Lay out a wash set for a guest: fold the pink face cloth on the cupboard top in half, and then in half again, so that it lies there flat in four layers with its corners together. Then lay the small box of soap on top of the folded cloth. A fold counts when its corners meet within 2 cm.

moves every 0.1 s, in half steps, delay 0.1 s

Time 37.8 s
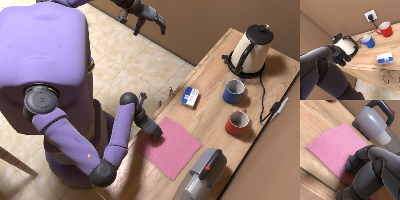C560 R497765364501600499574499433042t517506606i526564606m507564606e455720308 L495682430500600499401500489083t517511604i526408607m507408607e462675495

R468502528
R464502530500500500500e517504520
R468504528493500492500e528490528
R475508521486500487500e540466537
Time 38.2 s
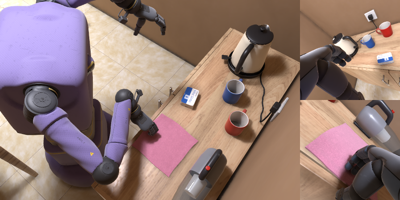C560 R491766369502600499574498433042t517506606i526564606m507564606e459720313 L495682430500600499401500489083t517511604i526408607m507408607e462675495

R479510519483500482500e554438549
R481510516480500482500e562424566
R482512513480500482500e560422583
R483512510479500480500e556424604
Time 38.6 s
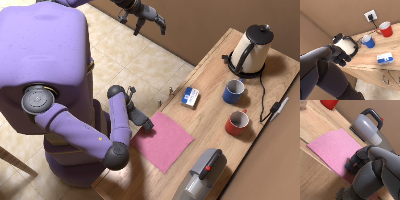C560 R488767373517597485572477435044t517506606i526566607m507566607e471705327 L495682430500600499401500489083t517511604i526408607m507408607e462675495

R485514506475500477500e549434624
R491510501481502483500e529458597
Re509482543
hold
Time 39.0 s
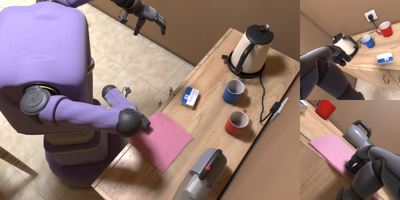C560 R487768374532590471567457439045t517506606i526566607m507566607e477695345 L496682430500600499401500489083t517511604i526408607m507408607e462674495

R496502498501500502500
hold
Rt500503500
R496502500t500516500
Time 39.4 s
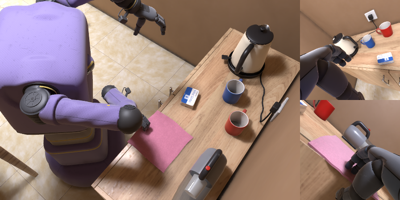C560 R487768373532590472567457439044t517507606i526566607m507566607e477695345 L495682430500600499401500489083t517511604i526408607m507408607e462675495

Rt499518500
Rt501525496
Rt502525493
Rt504524492
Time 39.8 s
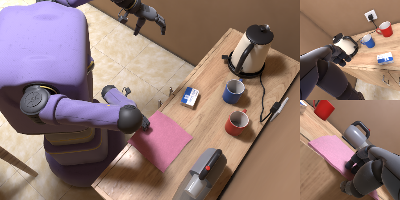C560 R487768374532590472567457439019t517531603i526566607m507566607e477695345 L495682430500600499401500489083t517511604i526408607m507408607e462675495

Rt504520492
Rt504517492
Rt504516491
Rt503513492
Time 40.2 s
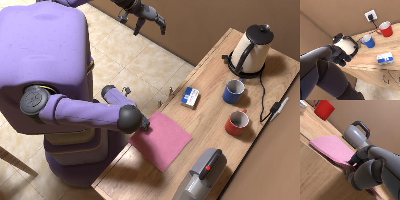C560 R486768374532590472567457439000t521553594i526566607m507566607e477695346 L495682430500600499401500489083t517511604i526408607m507408607e462675495

Rt501506496
Rt501503498
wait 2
R502494496503506510500
R509482492508512521500
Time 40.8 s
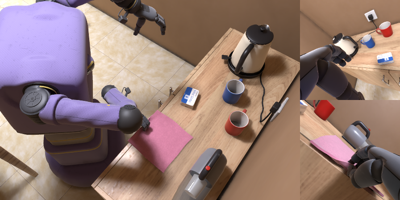C560 R486768374531591472567458439000t522555594i526567607m507567607e477694344 L495682430500600499401500489083t517511604i526408607m507408607e462675495

R515472486510516524500
R516468488509516527500
R516468488510514529500
R518470487512512528500
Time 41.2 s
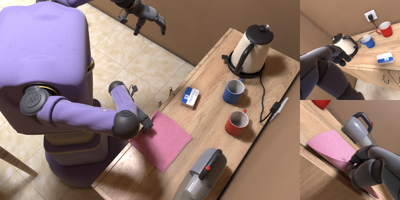C560 R489763371509596475566476429000t522554594i526566607m507566607e474687334 L495682430500600499401500489083t517511604i526408607m507408607e462674495

R520474483513510527500
R523476480516508528500
R525476479516506528500
R525478479515504526500e480486470
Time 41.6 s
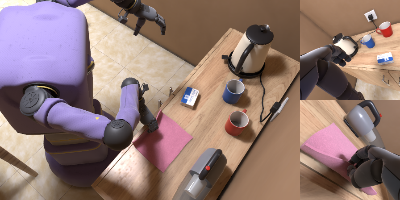C560 R494758367486598486564498423000t522554594i526566607m507566607e468684324 L495682430500600499401500489083t517511604i526408607m507408607e462674495

R525480479515504526500
R525480479516506528500
R517486485511504519500
R504492495
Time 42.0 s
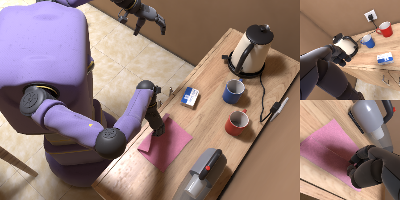C560 R499754363467594499559520422000t522554594i526566607m507566607e465682319 L496682430500600499401500489083t517511604i526408607m507408607e462674495

hold
R497496502500500500500
R498498501
hold
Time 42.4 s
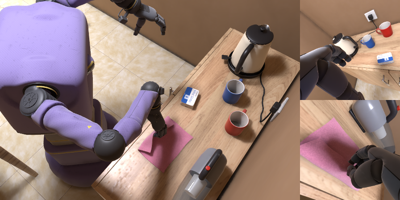C560 R499753363465594499559521422000t522554594i526566607m507566607e465682318 L495682430500600499401500489083t517511604i526408607m507408607e462674495

hold
hold
hold
hold
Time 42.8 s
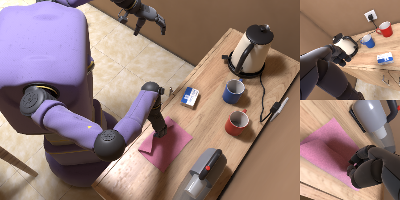C560 R500754363465594499559521422000t522554594i526566607m507566607e465682318 L496682430500600499401500489083t517511604i526408607m507408607e462674495

hold
hold
hold
hold
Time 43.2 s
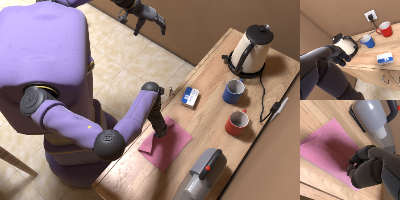C560 R499754363465594499559521422000t522554594i526566607m507566607e465682318 L496682430500600499401500489083t517511604i526408607m507408607e462674495

hold
hold
hold
hold
hold
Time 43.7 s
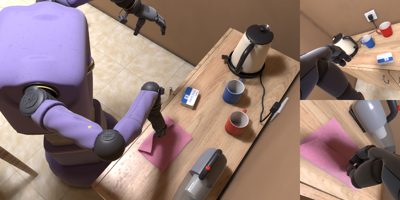C560 R499754363465594499559521422000t522554594i526566607m507566607e465682318 L496682430500600499401500489083t517511604i526408607m507408607e462674495

hold
R518496480507500508500
R542496457516500516500
R555496443519500521500
R558498441519500521500
